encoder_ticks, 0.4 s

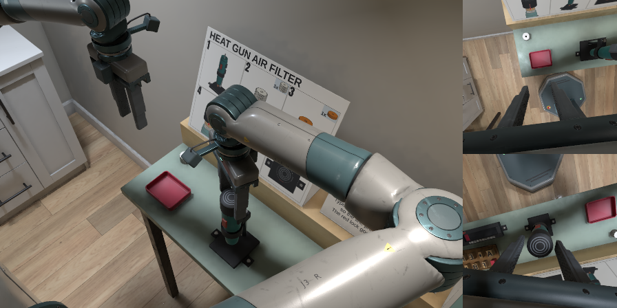R joints 92 35 -93 119 -89 87 116, 510 -125 222, 0 0 -100, 53 85 0, 67. L joints 94 36 -78 118 100 -101 75, 510 140 326, 0 0 -100, -15 -99 1, 48. Torso joints 769. Camera 125 -387 923, 53 37 -76, 57 -82 0
3099,2442,986,3403,1033,3042,3370,67,3119,2456,1160,3390,3183,902,2899,48,769

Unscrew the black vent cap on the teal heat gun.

3089,2442,981,3405,1019,3036,3372,67,3119,2456,1160,3390,3183,902,2899,48,769
